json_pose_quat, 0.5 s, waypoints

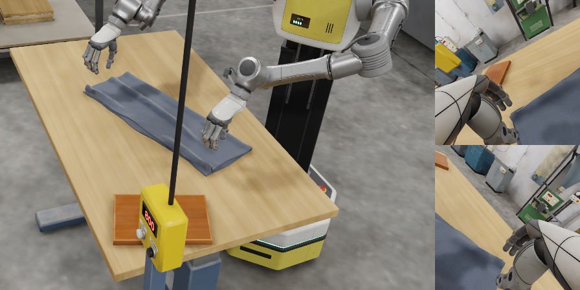R 425 -653 97, 8 -3 -100, 92 -39 9, 44, tips 14 21 134, 25 81 135, 6 81 135, -11 82 131. L 641 -167 98, 1 0 -100, -92 39 -1, 44, tips 14 -21 134, 25 -81 135, 7 -81 135, -11 -81 131. Camera 2057 149 1143, -79 -17 -59, -30 95 13
{"right": {"position": [0.425, -0.653, 0.097], "rotation": [0.035, 0.834, 0.550, 0.025], "gripper": 0.044, "thumb": [0.014, 0.021, 0.134], "index": [0.025, 0.081, 0.135], "middle": [0.006, 0.081, 0.135], "ring": [-0.011, 0.082, 0.131]}, "left": {"position": [0.641, -0.167, 0.098], "rotation": [0.005, -0.550, 0.835, -0.001], "gripper": 0.044, "thumb": [0.014, -0.021, 0.134], "index": [0.025, -0.081, 0.135], "middle": [0.007, -0.081, 0.135], "ring": [-0.011, -0.081, 0.131]}}

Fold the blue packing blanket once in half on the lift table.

{"right": {"position": [0.424, -0.653, 0.098], "gripper": 0.045, "thumb": [0.014, 0.020, 0.134]}, "left": {"position": [0.663, -0.177, 0.065], "gripper": 0.031, "thumb": [0.015, -0.027, 0.134], "index": [0.025, -0.074, 0.135], "middle": [0.007, -0.074, 0.135], "ring": [-0.011, -0.074, 0.131]}}
